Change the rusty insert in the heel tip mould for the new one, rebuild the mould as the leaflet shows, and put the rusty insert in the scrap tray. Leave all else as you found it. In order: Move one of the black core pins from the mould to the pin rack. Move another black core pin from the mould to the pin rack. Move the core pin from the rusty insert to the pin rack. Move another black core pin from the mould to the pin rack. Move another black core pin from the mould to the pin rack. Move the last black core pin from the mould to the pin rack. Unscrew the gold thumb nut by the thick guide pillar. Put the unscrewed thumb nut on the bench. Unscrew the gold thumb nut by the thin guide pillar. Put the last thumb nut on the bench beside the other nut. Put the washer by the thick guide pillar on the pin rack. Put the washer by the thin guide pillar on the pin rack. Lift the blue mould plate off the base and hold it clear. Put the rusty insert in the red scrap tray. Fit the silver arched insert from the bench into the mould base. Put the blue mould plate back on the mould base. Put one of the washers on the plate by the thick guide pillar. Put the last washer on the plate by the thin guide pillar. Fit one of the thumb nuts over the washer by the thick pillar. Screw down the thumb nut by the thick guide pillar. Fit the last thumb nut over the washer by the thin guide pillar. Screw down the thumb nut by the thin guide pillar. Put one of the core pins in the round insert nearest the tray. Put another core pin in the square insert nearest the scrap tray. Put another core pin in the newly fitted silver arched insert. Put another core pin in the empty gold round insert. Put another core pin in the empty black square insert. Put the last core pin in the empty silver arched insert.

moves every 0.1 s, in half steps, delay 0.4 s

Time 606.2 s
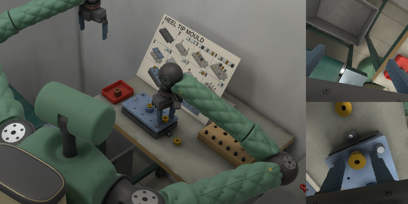C541 R529802568499600497419498442045e625791503 L451772667500600500584500445110e340761624

R499498497502438501500
R501498498502438501500
R502496496502438501500
R502498496500446500500
R499498497500470500500
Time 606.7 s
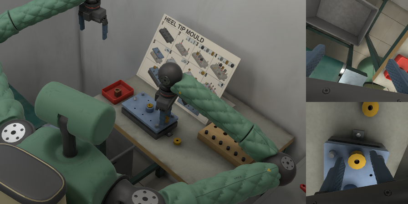C541 R528802568500600498464498407045e624794504 L451772667500600500584500445110e340761624

hold
hold
hold
hold
R502498496
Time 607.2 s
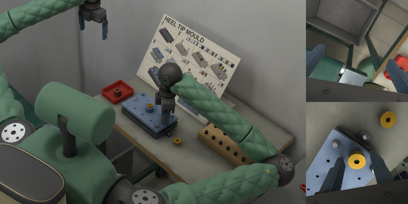C541 R528802568500600499505499400045e624796504 L451772667500600500584500445110e340761624

hold
hold
hold
R501496498500500500496
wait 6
R499498497500500500496
hold
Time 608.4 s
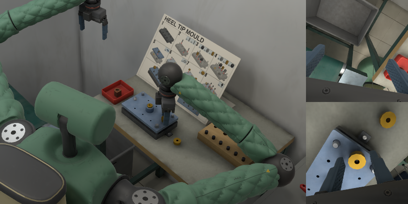C541 R528802568500600498505498400045e624796504 L451772667500600500584500445110e340761624

R501498498500500500496
hold
R502498496501500498496
hold
R499498497500500500496
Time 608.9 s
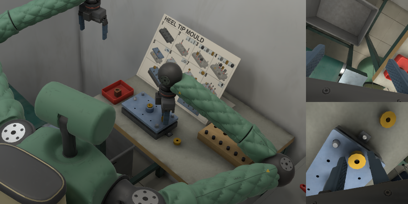C541 R528802568500600498505498400033e624796504 L451772667500600500584500445110e340761624

hold
R499496497502500501496
hold
R499498497500500500505
hold
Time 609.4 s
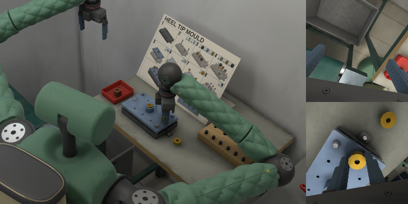C541 R528802568501600499505499400029e624795504 L451772667500600500584500445110e340761624

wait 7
R501496498
hold
hold
hold
hold
hold
R501496498500512500500
R499498497500544500500
R500498496500570500500
R500498496500578500500
R500498496500582500500
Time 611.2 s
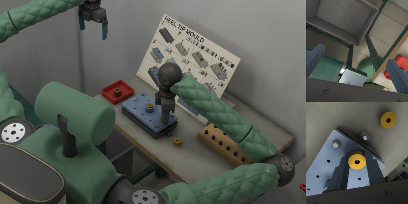C541 R528802568501600499504499400029e624795504 L451772667500600500584500445110e340761624

R499496497500580500500
R499496497498580499500
R499496497498582499500
R499496497500580500500
R499496497500580500500
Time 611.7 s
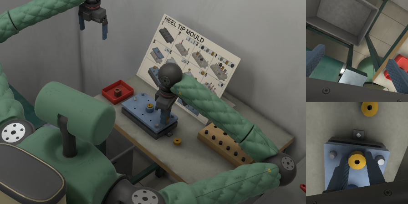C541 R529802568500600499443499418029e625793503 L451772667500600500584500445110e340761624

R501496498500582500500
R501496498500582500500
R501496498500582500500
R499496497500580500500
R499496497500582500500
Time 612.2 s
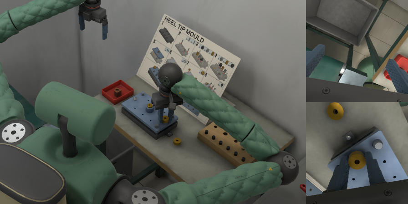C541 R529802568499600498402499478029e626790502 L451772667500600500584500445110e340761624

R499496497500580500500
R499496497498580499500
R499496497498582499500
R501496498498582499500
R501496498500582500500
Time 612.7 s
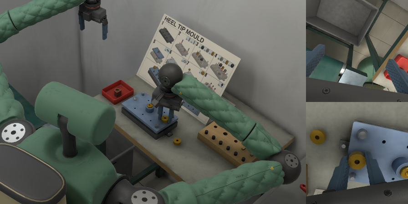C541 R528802568498600499414499550029e627787501 L451772667500600500584500445110e340761624

R501496498500582500500
R501496498500568500500
R501496498500538500500
hold
hold
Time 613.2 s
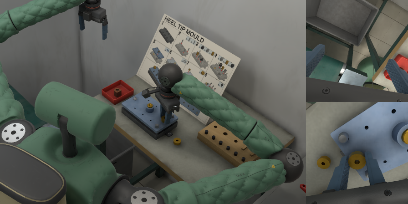C541 R528802568497600500464499593029e627784500 L451772667500600500584500445110e340761624

R501498498500500500516
hold
hold
hold
hold
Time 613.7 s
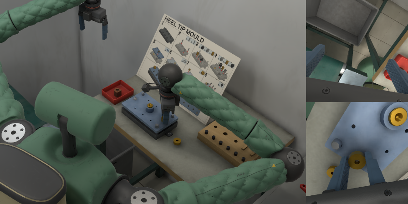C541 R528802568497600500495499600029e628783500 L451772667500600500584500445110e340761624

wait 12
R500498496500490500500
R500498496500466500500
R499496497502446501500
R501496498502438501500
R501498498502438501500
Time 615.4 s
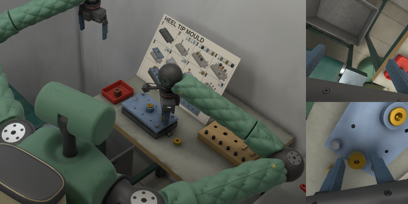C541 R528802568497600500494500600045e628783500 L451772667500600500584500445110e340761624

R499498497500438500500
R499498497500438500500
R501498498502438501500
R502498496502438501500
R502496496500436500500
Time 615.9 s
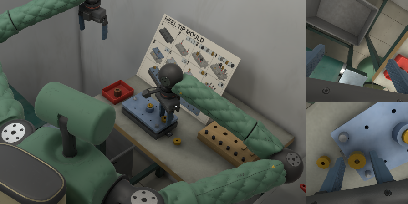C541 R528802568497600500447499585045e627786501 L451772667500600500584500445110e340761624

R499496497500438500500
R499498497502438501500
R501498498502438501500
R501498498500438500500
R501498498500438500500
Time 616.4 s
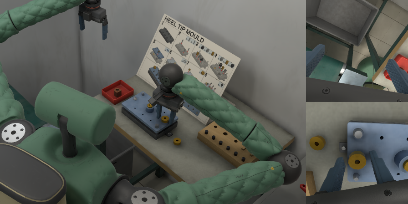C541 R528802568497600498409499541045e626789502 L451772667500600500584500445110e340761624

R500498496502438501500
R500496496502438501500
R500496496502438501500
R501498498500436500500
R501498498500436500500
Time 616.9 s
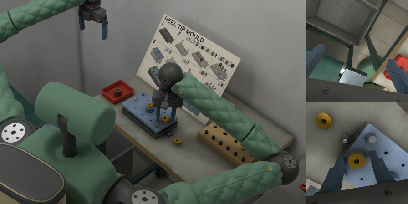C541 R528802568498600497400498490045e626791502 L451772667500600500584500445110e340761624

R501498498502436501500
R499498497502438501500
R499498497500438500500
R499496497500438500500
R502496496502436501500
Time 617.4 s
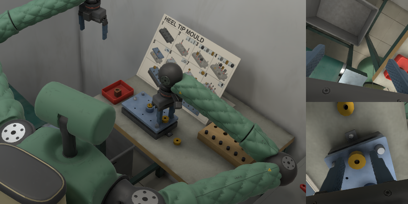C541 R529802568499600497422498437045e625793503 L451772667500600500584500445110e340761624

R502498496502438501500
R502498496500438500500
R501498498500448500500
R501498498500470500500
hold
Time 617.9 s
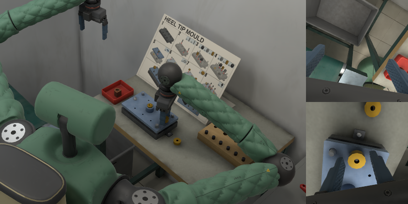C541 R528802568500600498475498403045e624796504 L451772667500600500584500445110e340761624

hold
hold
hold
hold
hold
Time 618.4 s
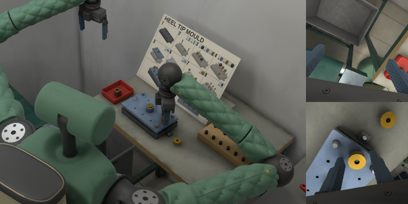C541 R528802568501600498505498400045e624796505 L451772667500600500584500445110e340761624

R499496497502500501496
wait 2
R501498498500500500496
hold
R499498497500500500496
hold
R500498496500500500496
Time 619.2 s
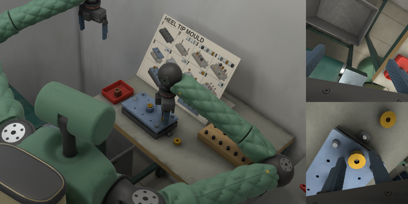C541 R528802568501600499505499400037e624796505 L451772667500600500584500445110e340761624

hold
R502498496500500500496
hold
R502498496500500500496
R501496498
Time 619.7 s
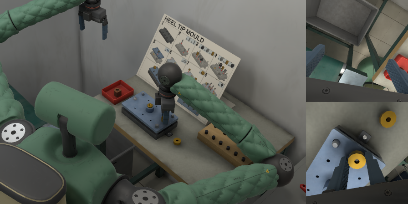C541 R528802568501600499505499400029e624796505 L451772667500600500584500445110e340761624

R501496498500500500505
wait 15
R499496497500512500500
R499496497500542500500
R499498497500570500500
R501498498498582499500
R501498498498580499500
R501498498498580499500
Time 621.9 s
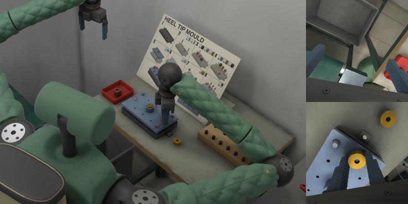C541 R528802568500600499502499400029e624796505 L451772667500600500584500445110e340761624

R500496496500582500500
R500496496500582500500
R500496496498582499500
R499496497498582499500
R499496497500580500500
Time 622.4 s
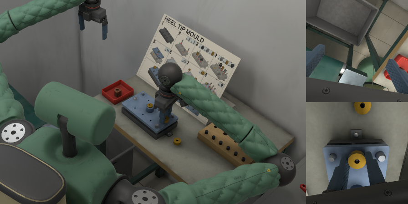C541 R528802568500600498432498427029e625793503 L451772667500600500584500445110e340761624

R499496497500580500500
R499496497500580500500
R499496497498582499500
R501496498498580499500
R501496498500580500500
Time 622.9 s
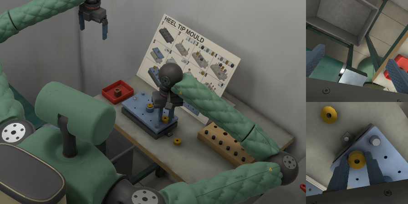C541 R529802568498600498401498486029e626791502 L451772667500600500584500445110e340761624

R501496498500580500500
R501496498500580500500
R501496498500582500500
R501496498500582500500
R501496498498582499500
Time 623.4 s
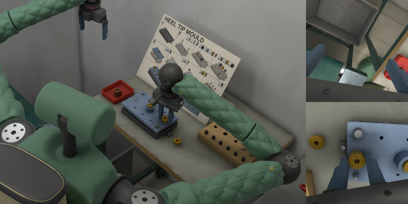C541 R529802568497600499422499562029e627788501 L451772667500600500584500445110e340761623

R499496497498570499500
R499496497500538500500
hold
hold
R499498497500500500516
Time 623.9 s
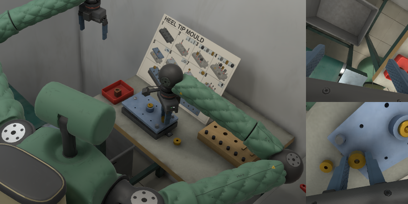C541 R528802568497600500485500599029e627784500 L451772667500600500584500445110e340761624

hold
hold
hold
R502498496
hold
hold
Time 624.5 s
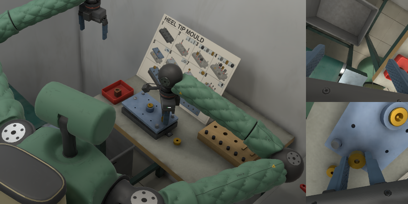C541 R528802568498600500495500600045e627784500 L451772667500600500584500445110e340761624

hold
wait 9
R499496497500490500500
R499496497502466501500
R501498498502446501500
R501498498500438500500
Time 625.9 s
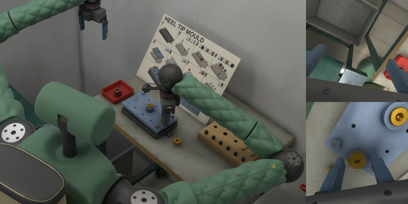C541 R528802568498600500495500600045e627784500 L451772667500600500584500445110e340761624

R499498497500438500500
R499498497502438501500
R499498497502438501500
R499496497500438500500
R499496497500436500500
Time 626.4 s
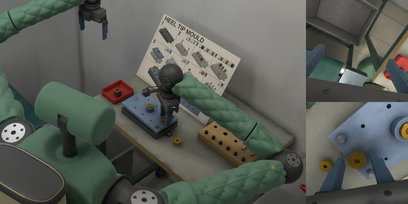C541 R528802568497600500462499592045e627786500 L451772667500600500584500445110e340761624

R499498497502438501500
R501498498502438501500
R502498496500438500500
R502498496500438500500
R501498498502438501500
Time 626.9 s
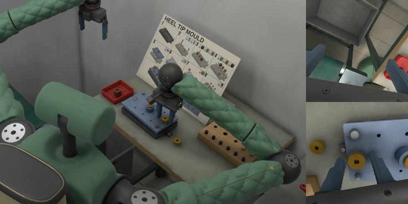C541 R528802568497600498414499551045e626789502 L451772667500600500584500445110e340761624

R501498498502438501500
R500498496502438501500
R500496496502438501500
R499496497500438500500
R501498498501438498500
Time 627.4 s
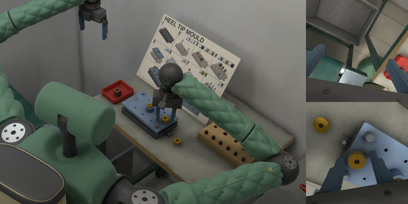C541 R528802568498600498400498496045e626792502 L451772667500600500584500445110e340761624

R501498498500438500500
R502498496502436501500
R500498496502438501500
R499498497500438500500
R499496497500438500500
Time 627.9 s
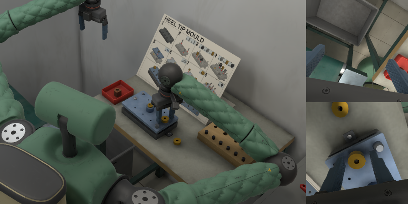C541 R528802568499600498415498447045e625793503 L451772667500600500584500445110e340761624

R501496498502438501500
R501498498502438501500
R501498498500436500500
R501498498500448500500
R501498498500472500500
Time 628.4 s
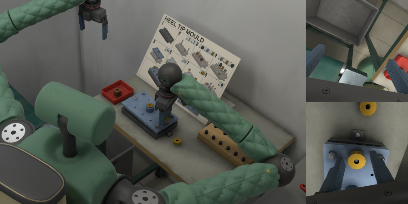C541 R528802568500600498464498407045e624796504 L451772667500600500584500445110e340761624

hold
hold
R500496496
hold
hold
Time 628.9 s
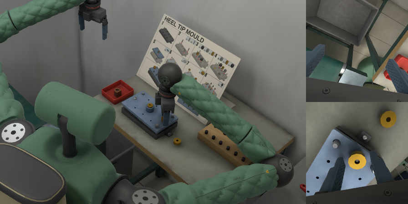C541 R528802568501600498505498400045e623797505 L451772667500600500584500445110e340761624

hold
R501498498502500501496
hold
R500498496500500500496
R499498497500500500496
R499498497500500500496
R501498498500500500496
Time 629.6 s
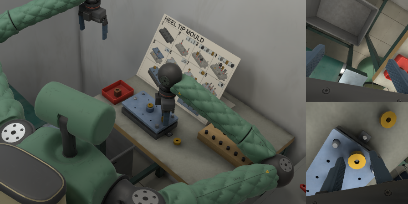C541 R528802568500600499505499400041e624797505 L451772667500600500584500445110e340761624

R501496498500500500496
R501496498500500500496
R500498496500500500496
R500498496500500500496
hold
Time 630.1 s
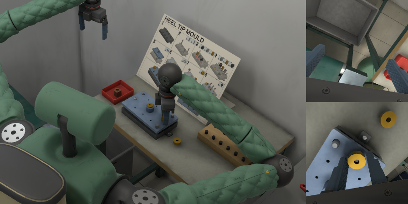C541 R528802568501600499505498400032e623797505 L451772667500600500584500445110e340761624

R499498497500500500496
hold
R501498498500500500505
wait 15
R499496497500510500500
R499496497500538500500
R499498497500564500500
R499498497500572500500
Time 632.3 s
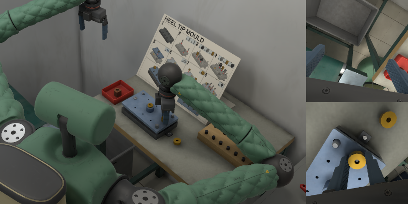C541 R528802568501600499505498400029e623797505 L451772667500600500584500445110e340761624

R500498496500572500500
R500498496498574499500
R501498498498574499500
R501496498500574500500
R499496497500574500500
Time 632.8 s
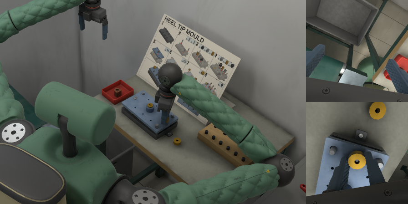C541 R528802568500600498461499408029e624795504 L451772667500600500584500445110e340761624

R499496497500574500500
R499496497500574500500
R499498497500572500505
R500498496497576501500
R500498496497576501500
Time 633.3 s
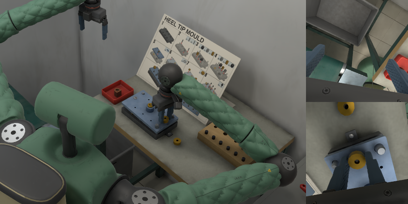C541 R529802568499600498415498447029e625793503 L451772667500600500584500445110e340761624

R501496498499574502500
R501496498500574500505
R501498498500576500505
R501498498500574500505
R499498497499564502500
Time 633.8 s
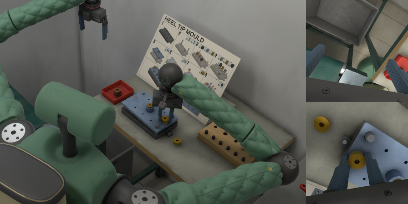C541 R529802568499600498402499518029e626790502 L451772667500600500584500445110e340761624

R499496497499536502500
R501496498502510501505
hold
hold
hold
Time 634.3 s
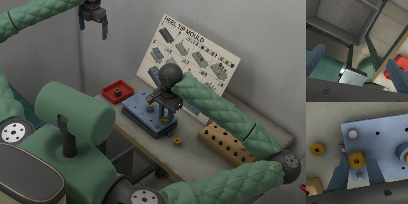C541 R528802568498600499429499570029e627788501 L451772667500600500584500445110e340761624

hold
R501498498500500500518
hold
hold
hold
hold
